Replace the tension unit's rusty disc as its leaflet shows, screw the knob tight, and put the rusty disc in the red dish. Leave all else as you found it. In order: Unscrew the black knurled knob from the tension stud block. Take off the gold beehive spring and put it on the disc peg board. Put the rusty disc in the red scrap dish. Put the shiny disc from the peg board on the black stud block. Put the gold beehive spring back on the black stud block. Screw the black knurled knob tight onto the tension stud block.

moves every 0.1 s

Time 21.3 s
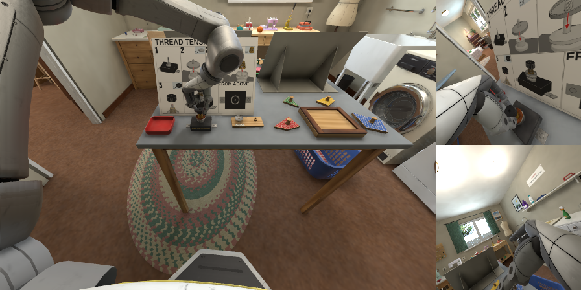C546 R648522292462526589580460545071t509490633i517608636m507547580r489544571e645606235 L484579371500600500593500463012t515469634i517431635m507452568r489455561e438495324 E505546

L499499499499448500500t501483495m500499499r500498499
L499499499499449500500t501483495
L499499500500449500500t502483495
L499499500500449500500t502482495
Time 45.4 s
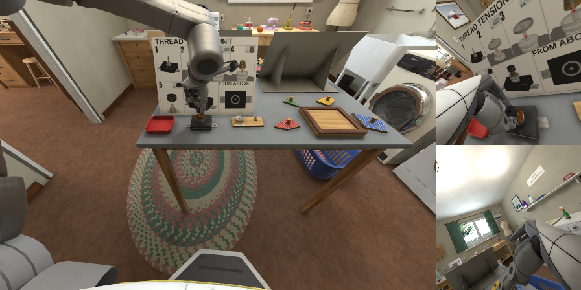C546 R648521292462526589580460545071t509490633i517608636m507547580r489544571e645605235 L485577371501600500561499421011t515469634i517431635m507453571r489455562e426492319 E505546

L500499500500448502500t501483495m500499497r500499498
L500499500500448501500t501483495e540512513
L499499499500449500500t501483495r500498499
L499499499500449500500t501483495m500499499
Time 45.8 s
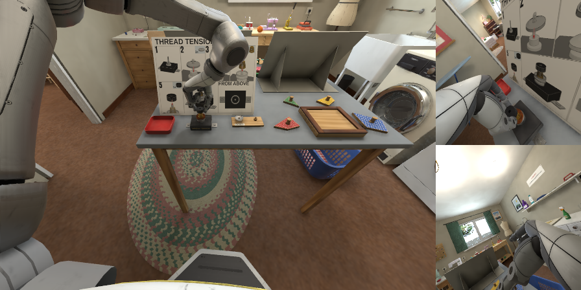C546 R648521292462526589580460545071t509490633i517608636m507547580r489544571e645605235 L485577371500600501599500486011t515469634i517431635m507452568r489454560e442496325 E505546

L499499500499449500500t501483495
L499499500499449500500t501483495e514524513
L499499499500449500500t501483495
L499499499500449500500t501483495
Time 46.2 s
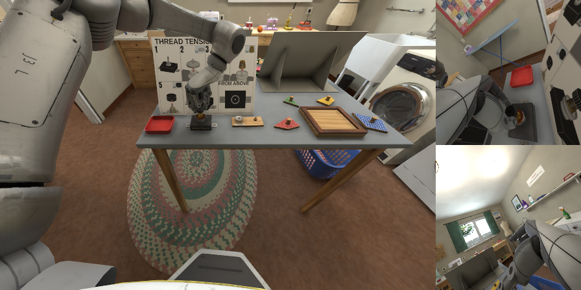C546 R648521292462526589580460545071t509490633i517608636m507547580r489544571e645605235 L485577371500600500581500559012t515469634i517431635m507451567r489453560e447506330 E505546

L499499500500449499500t501483495
L498499500500448499500t501483495e484517508
L498499499500449499500t501483495
L499499499500449499500t501483495
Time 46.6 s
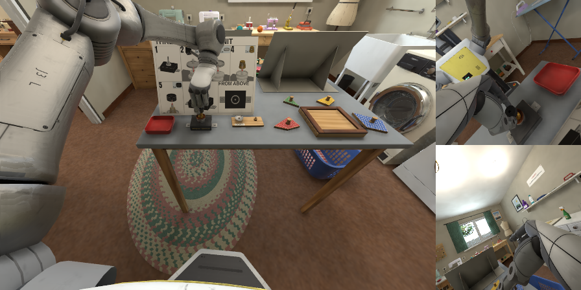C546 R648521292462526589579460546071t509490633i517608636m507547580r489544571e645605235 L485577371499600501517500599012t515469634i517431635m507451567r489453560e440512333 E505546

L498499500500448498500t501483495
L498499500500448498500t501483495e460495492
L498499499500448498500t501483495
L498498499500449498500t501483495
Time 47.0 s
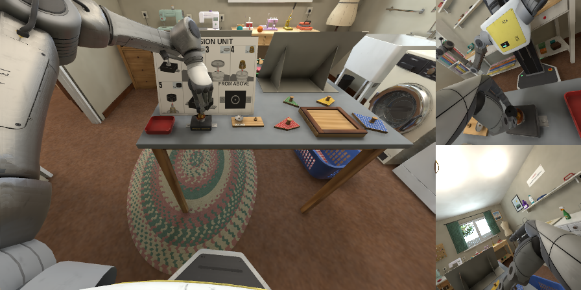C546 R648522292462525589579460546071t509490633i517608636m507547580r489544571e645606235 L485577371499600500443499582012t515469634i517431635m507451567r489453560e423510329 E505546

L498498499500449498500t501483495
L498499499500449498500t501483495e462482475
L498499499501457498500t501483495
L498498499501467499500t501483495e475494484
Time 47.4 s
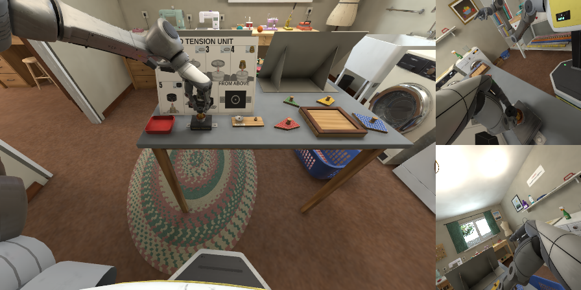C546 R648521292462525589579460545071t509490633i517608636m507547580r489544571e645605235 L485577371499600500403499525012t515468634i516431635m507451567r489453560e408502319 E505546

L499498499501482499500t501483495
L499497500t501483495
L499494499500499499500t500486496i502515495
L499492499t500491498i502510497
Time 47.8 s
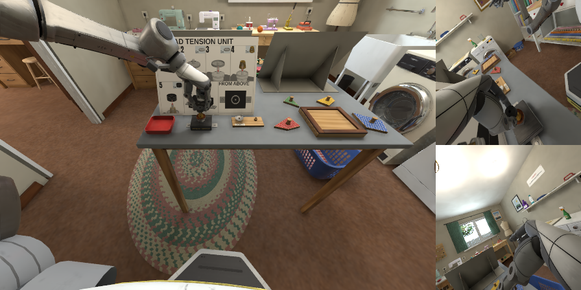C546 R648522292462526589579460546071t509490633i517608636m507547580r489544571e645606235 L485576371500600500400500509012t515469634i516431635m507451567r489453560e404502316 E505546

L499491499t499493498i501508498
L499491499t499492498m500500501
L499487499t500492498r500501501
L499482500t500492498
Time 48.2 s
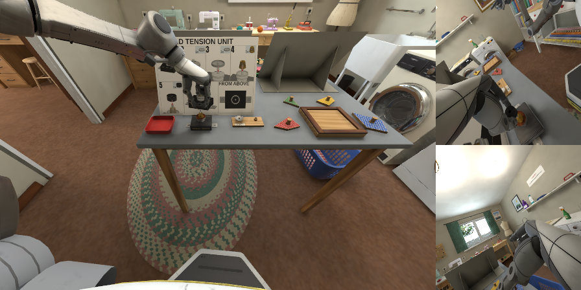C546 R648521292462526589579460545071t509490633i517608636m507547580r489544571e645606235 L485572371500600500400500509013t515470634i516431635m507451568r489453560e404500315 E505546

L499486499t499492498
Lt499492498
Lt499492498
Lt499492498
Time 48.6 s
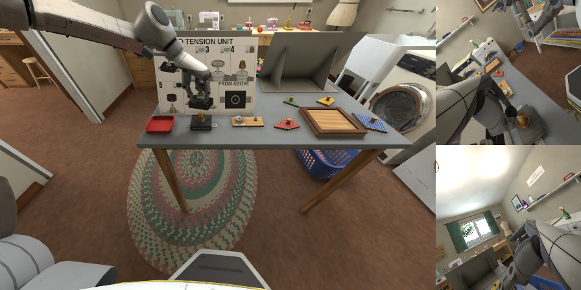C546 R648521292462526589579460545071t509490633i517608636m507547580r489544571e645606235 L485569371500600500400500509013t515470634i516431635m507451568r489454561e404499315 E505546

Rt500503501i499502500 L498498499t499492498
Rt501507501i499498500 L490490499t499492498
R498499500t502510501i500494500 L479482498t499492498
R494498506499499500500t502511500i500491500 L465480496503500501500t499492498
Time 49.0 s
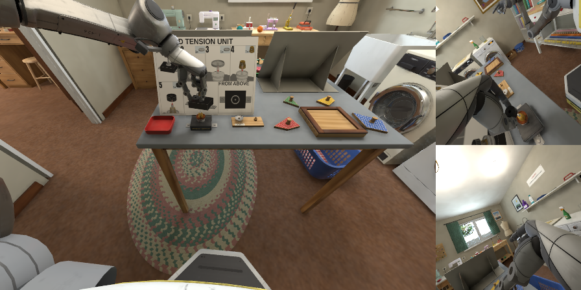C546 R648522292462526589579460546063t510497634i516605636m507547580r489544571e645606235 L481565370500600500400500509013t515470634i516431635m507451568r489454561e401498312 E505546

R489498515498499500500t501509500i500490500 L454482495506500502500t499491498i501509498e469500478
R483498525497498499500t502509500i500490500 L448486494509500504500t500489497i502511497e464502472
R477498533496497499500t502509500i500490500 L446489494512500505500t500487497i502512497r500500499
R473499536495497500500t502510500i500489500 L446491493514500506500t500486496i502514496e464506467
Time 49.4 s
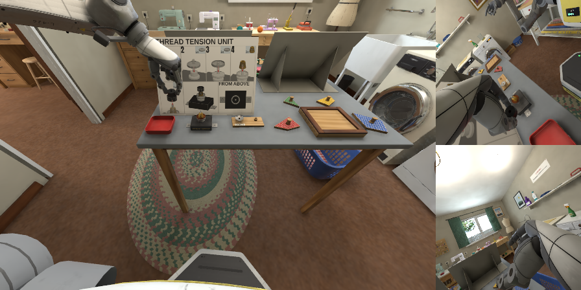C546 R641521303459530586578462550044t512509634i516592636m507547580r489544571e647603238 L460559369495599514401494508012t515469634i517431635m507451568r489454561e386498299 E505546

R469500538495496500500t502509500i500491500 L446492493514500506500t500484496i502516495e465510466
R465501538495496499500t500502500i500496500 L445493493514500506500t500483495i503517494
R464503536495496499500t500502500i500498500e506484517 L445494493514500506500t500483495
R463504534495496500500i500499500e505482518 L445495493514500506500t500483495
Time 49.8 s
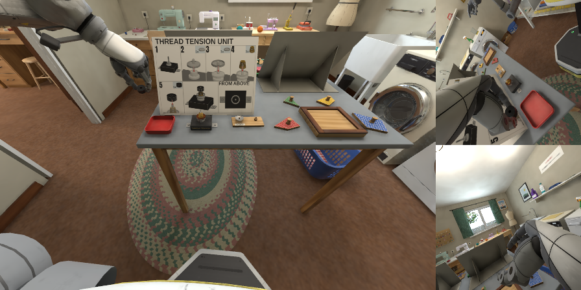C546 R627523319455537581574465557034t513515634i516584636m507547580r489544571e650596244 L436555367487593535401484506012t515469634i517431635m507451568r489454560e372503283 E505546

R462504533494496500500e506479519 L445496494514500507500t500482495m500500499
R460505532494496499500t500499500i500498500 L446496493514500507500t500482495r500499500
R459506531494496499500t500505499i500493499m500500499r500500499 L446496493514499506500t500482495
R458507529495496500500t500501500i500500499m500499500r500499500 L450496494513500505500t500482495i502516495
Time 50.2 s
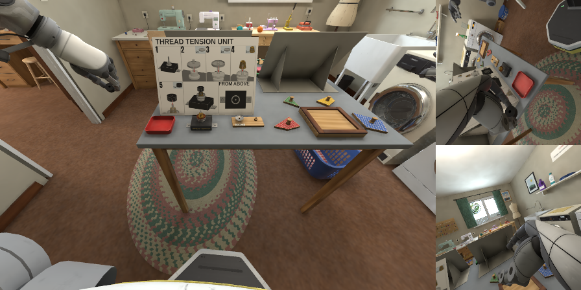C546 R609526334450545574570470565031t513517634i516581636m507547580r489544571e653585252 L412554365479581554403475501012t515469634i517431635m507451567r489453560e361512266 E505546

R458508526495496500500t500502500i500502500m500500501r500500501e501477525 L456497495512500505500t500482495
R457509525495496500500m500500501r500500501e498477530 L466498496509499505500t500485496i501514496
R457509524495497500500e496477533 L476498497506500503500t500487497i501512497
R456510522495497499500e493478536 L488499498503500502500t500489497i501511497
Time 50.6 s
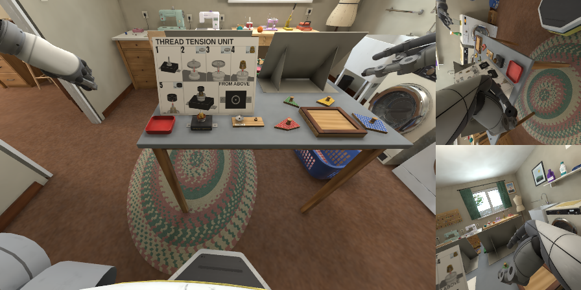C546 R590530345447551568567476570030t513518634i516583635m507547581r489543572e652575265 L396553364475571565405469497012t515469634i516431635m507451567r489453560e356520255 E505546

R455511520494496499500e489482540 L496499498t499492498i501508498
R455512518494495500500e484487542 Lt499492498m500500501
R454513517494495500500e479490544 Lt499492498
R453513515494496500500e476493545 L501499499t499492498r500501501
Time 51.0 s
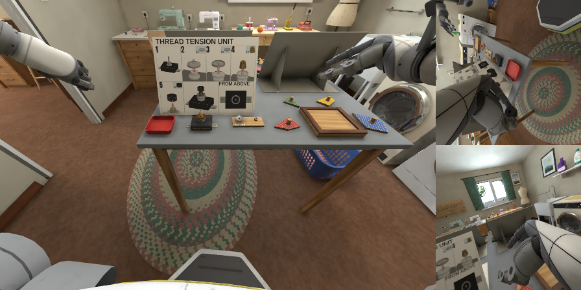C546 R570536353444557559562482576030t513518634i516583636m507547581r489543572e646568283 L395553363474571566405468496013t515469634i516431635m507451568r489453560e356520254 E505546

R453514513495496499500e473495543 Lt499492498
R453515512495496499500e471498541 Lt499492498
R453515511494496500500e468501540 Lt499492498
R453516509494496500500e466502537 Lt499492498
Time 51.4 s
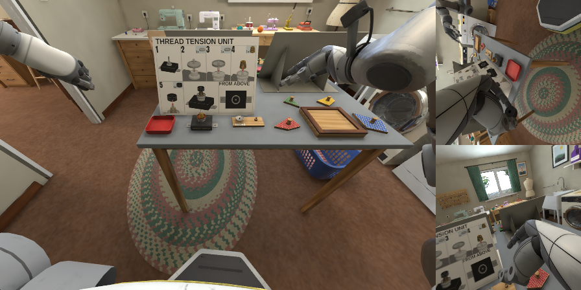C546 R549543358441563551557488581030t513518634i516583636m507547581r489543572e633567301 L395553363474571566405468496013t515470634i516431635m507451568r489454561e356520254 E505546

R454517508495496499500e465502533 Lt499492498
R454518506495496499500 Lt499492498
R454518505495496500500e472493524 Lt499492498
R454519504494497500500e471492523 Lt499492498
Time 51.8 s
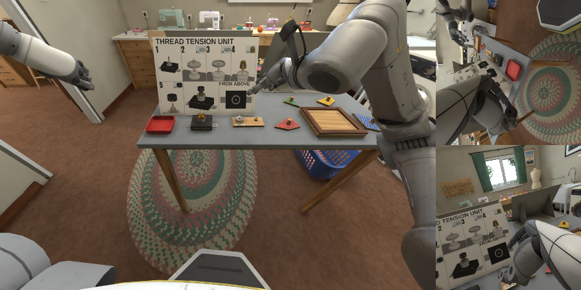C546 R528552361439567542552494585030t513518634i516583636m507547581r489543572e619566313 L395553363474571566405468496013t515470634i516431635m507451568r489454561e356520254 E505546

R455520503495497499500e468497522 Lt499492498
R455522503496497500500e469496519 Lt499492498
R457523503497498500500e470497517 Lt499492498
R462522503498498500500 Lt499492498
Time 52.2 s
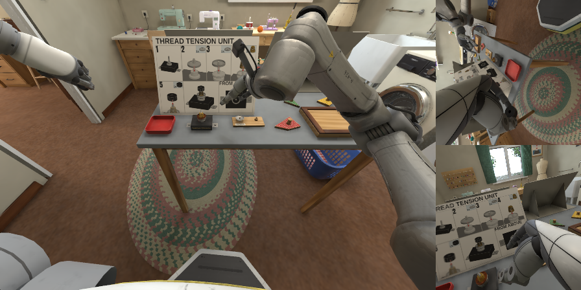C546 R508562363439571535549499587030t513518634i516583636m507547581r489543572e605564322 L396552363474571566405468496013t515470634i516431635m507451568r489454561e356520254 E505546

R468521503 Lt499492498
R477517503 Lt499492498m500500501
R485512502 Lt499492498
R492506500 Lt499492498
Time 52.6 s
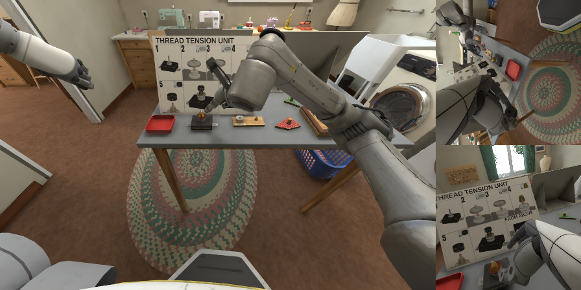C546 R497570364438571534548500588030t513518634i516583636m507547581r489543572e596567325 L396552363474571566405468496013t515470634i516431635m507451568r489454561e356520254 E505546

Lt499492498
Lt499492498
Lt499492498
Lt499492498
Lt499492498
Lt499492498
Lt499492498
Lt499492498
Lt499492498
Lt499492498
Lt499492498
Lt498492498
R502498498 L503498499t498492498
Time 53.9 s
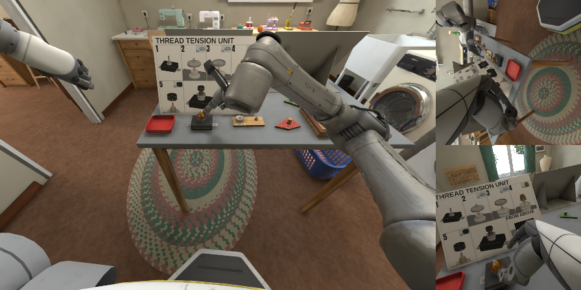C546 R496570364438571534548500588030t513518634i516583636m507547581r489543572e595567326 L396552363474571566405468496013t515470634i516431635m507451569r489454561e356520254 E505546

Lt498492498
Lt498492498
Lt498492498
Lt498492498
R498502501t501503500i500497500 Lt498492498
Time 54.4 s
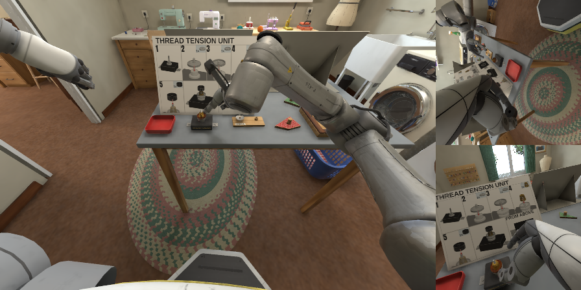C546 R496570364438571534548500588030t513518634i516583636m507547581r489543572e595567326 L396552363474571566405468496013t515470634i516431635m507451569r489454561e356520255 E505546

R493508504t501505500i500495500 Lt498492498
R488515508t501505500i500495500 Lt498492498
R484520510t501504500i500495500 Lt498492498
R483521510t501504500i500496500 Lt498492498
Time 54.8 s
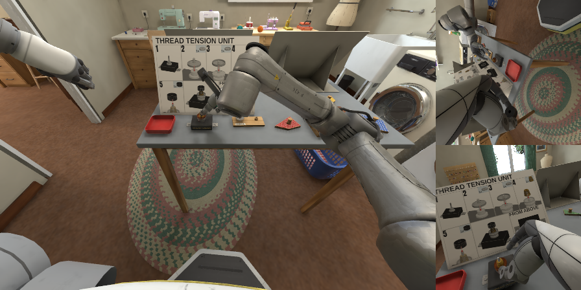C546 R491576368438571534548500588023t514524634i516578636m507547580r489543572e591570326 L396552363474571566405468496013t515470634i516431635m507451569r489454561e356520255 E505546

R487516507t500507499i500492499m500500499r500500499 Lt498492498
R492510504t500499500i500499500m500500499e491509500 Lt498492498
Rt500501500i500498500e495507499 Lt498492498
Rt500499500i500502500m500500501 L501499498t498492498
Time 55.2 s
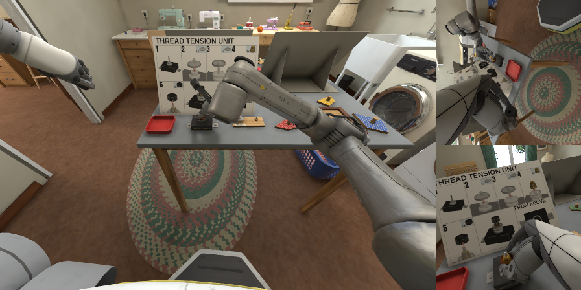C546 R487582370438571534548500588018t515526634i517574635m507547580r489543571e588574326 L396552363474571566405468496013t515470634i516431635m507451569r489454561e356520254 E505546

R501499499 Lt498492498
Rr500500501 Lt498492498
Rt500502500i499497500 Lt498492498
Rt501504500 Lt498492498
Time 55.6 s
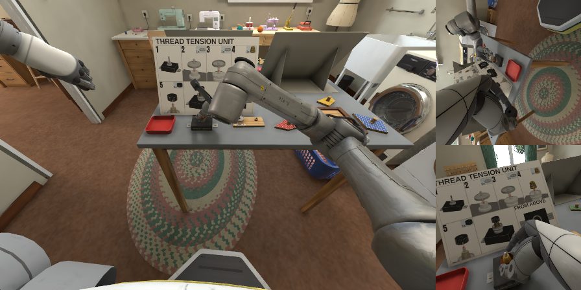C546 R487582370438571534548500588016t515528634i516574635m507547581r489543572e588574326 L396553363474571566405468496013t515470634i516431635m507451569r489454561e356520254 E505546

R501499499i500496500 Lt498492498
Rt500503500i500495500 Lt498492498
Rt500503500 Lt498492498
Ri500496500 Lt498492498
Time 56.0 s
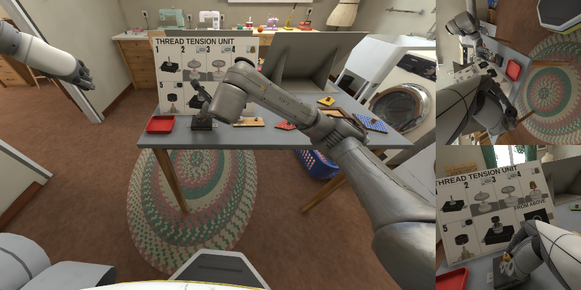C546 R487582370438571534548500588009t516532634i516569635m507547580r489543572e588574326 L396553363474571566405468496013t515470634i516431635m507451569r489454561e356520254 E505546

Rt500503500i500495500 Lt498492498
Lt498492498
Rt501503500i501495500 Lt498492498
Rt500503501i500500499 Lt498492498
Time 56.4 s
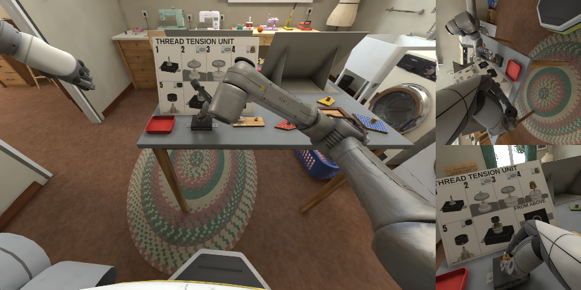C546 R487582370438571534548500588005t516535634i517565636m507547581r489543572e588574326 L396553363474571566405468496013t515470634i516431635m507451569r489454561e356520254 E505546

Lt498492498
Rt501504501i500501500 Lt498492498
Rt501506500 Lt498492498
Rt501502499 Lt498492498
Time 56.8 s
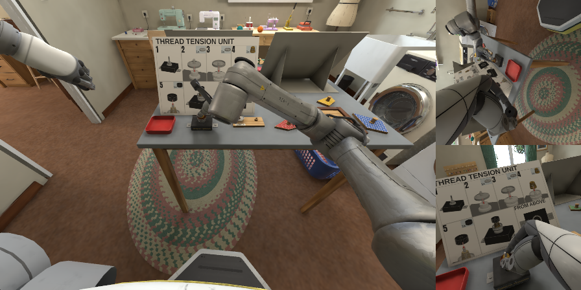C546 R487582370438571534548500588002t516538635i517567636m507547581r489543572e588574326 L396553363474571566405468496013t515470634i516431635m507451569r489454561e356520254 E505546

R501498499t500505498i500495498m500500499r500500499 Lt498492498
R501496499t500508497i501490497m500500496r500500497 Lt498492498
R501493499t501511497i502488496 Lt498492498
R501490499t501511496m500500496r500500497 Lt498492498
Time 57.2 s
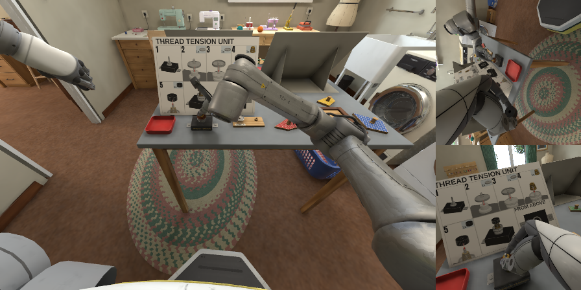C546 R487580370438571534548500588001t517539634i517565635m507547577r489543569e588573327 L396553363474571566405468496013t515470634i516431635m507451569r489454561e356520254 E505546

R500488499t501512496m500500497r500500497 Lt498492498
R500488499t501512496i502489496m500500497r500500497 Lt498492498
R501488499t501512496m500500497r500500497 Lt498492498
R501487499t501512496m500500497r500501497 Lt498492498
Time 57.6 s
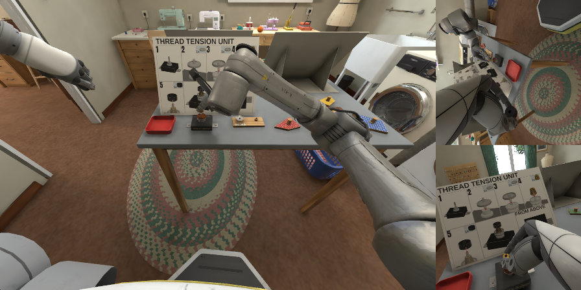C546 R487575370438571534548500588001t517539634i518565635m507547573r489544565e587570328 L396553363474571566405468496013t515470634i516431635m507451569r489454561e356520254 E505546

R501487499t501512496i501488496m500500497r500501497 Lt498492498
R501487499t501512496m500500497r500501497 Lt498492498
R502485499t501512496m500500497r500501497 Lt498492498
R503483499t501512496m500500497e502481502 Lt498492498
